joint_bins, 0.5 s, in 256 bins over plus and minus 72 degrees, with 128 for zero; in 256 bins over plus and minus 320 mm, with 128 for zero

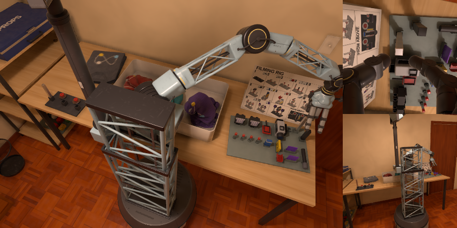R joints 42 65 -42 62 41 67 92, 483 -759 197, 0 0 -100, -99 -12 0, 30, tips 0 -28 175, 30 124 157, 0 26 178, -30 121 161. Torso joints 579. Base. Camera -507 -310 1181, 57 22 -79, 36 -93 0

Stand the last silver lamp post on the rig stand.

129 133 130 127 129 124 128 51 128 128 128 128 128 128 128 128 128 128 128 128 128 128 128 128
